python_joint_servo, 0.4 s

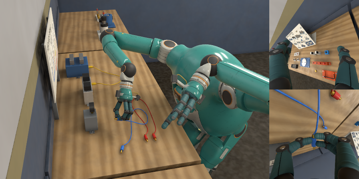R joints 119 68 -85 131 66 -53 7, 480 -27 74, 42 44 -79, -17 90 41, 5, tips 0 -13 129, 12 8 130, -12 11 131. L joints 28 113 38 128 -107 84 -74, 500 360 332, 83 25 -50, -23 -67 -70, 126, tips 0 75 145, 12 -74 147, -12 -74 147. Torso joints 368. Base. Camera 934 906 859, -42 -75 -51, -87 49 0
right.servo_j([2.075, 1.191, -1.477, 2.295, 1.145, -0.933, 0.124])
right.gripper.move(0.005)
right.move_thumb(0.000, -0.013, 0.129)
right.move_index(0.012, 0.008, 0.130)
right.move_middle(-0.012, 0.011, 0.131)
left.servo_j([0.492, 1.966, 0.669, 2.227, -1.863, 1.470, -1.296])
left.gripper.move(0.126)
left.move_thumb(0.000, 0.075, 0.145)
left.move_index(0.012, -0.074, 0.147)
left.move_middle(-0.012, -0.074, 0.147)
torso.move(0.368)
base.move(0.000, 0.000, 0.000)

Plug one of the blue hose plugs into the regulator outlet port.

right.servo_j([1.904, 1.423, -1.456, 2.180, 1.589, -0.680, -0.114])
right.gripper.move(0.000)
right.move_thumb(0.000, 0.001, 0.120)
right.move_index(0.012, -0.004, 0.123)
right.move_middle(-0.012, -0.003, 0.123)
left.servo_j([0.491, 1.968, 0.668, 2.227, -1.863, 1.470, -1.295])
